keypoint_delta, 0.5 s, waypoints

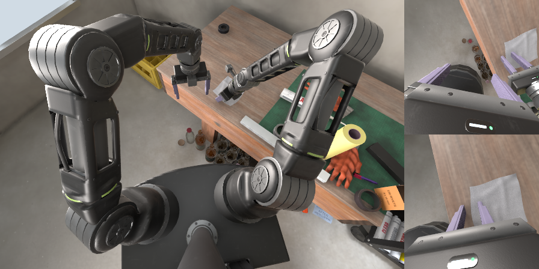R 94 781 537, -30 90 30, 70 0 72, 33. L -41 642 460, 0 100 0, 98 0 17, 110. Camera 798, 0 92 39, 100 0 0

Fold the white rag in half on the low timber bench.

R500503499524499523478500475 L500500500
